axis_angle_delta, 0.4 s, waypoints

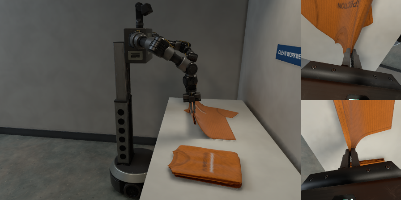R 496 -516 186, 14 0 -99, 99 0 14, 5. L 508 112 186, 14 0 -99, -99 0 -14, 6. Base. Camera 418 -1893 684, -14 94 -30, 99 15 -1

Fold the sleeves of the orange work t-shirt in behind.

right position: 0.0 -0.1 4.7; rotation: 0.08 -1.00 0.00 3.0; gripper: 0.7
left position: 0.1 0.0 4.8; rotation: 0.03 -1.00 -0.02 3.3; gripper: 0.7
